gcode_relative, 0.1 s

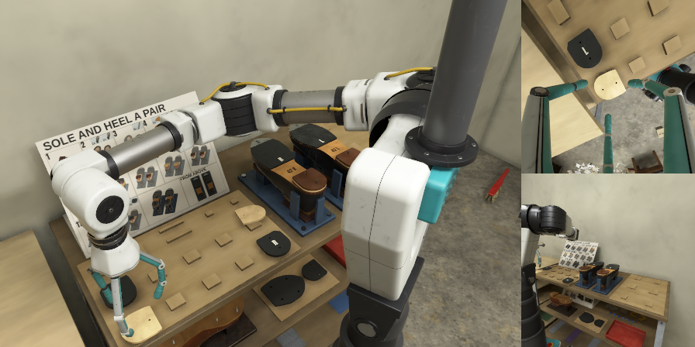R 419 224 83, 0 -1 -100, -99 -16 0, 89, tips 0 -51 200, 44 25 200, -44 25 200. Base. Camera -67 510 823, 42 -66 -62, -84 -54 0

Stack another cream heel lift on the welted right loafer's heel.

G91 G1 X-0.1 Y-0.3 Z-10.9 A0.0 B0.0 C0.0 S89.2
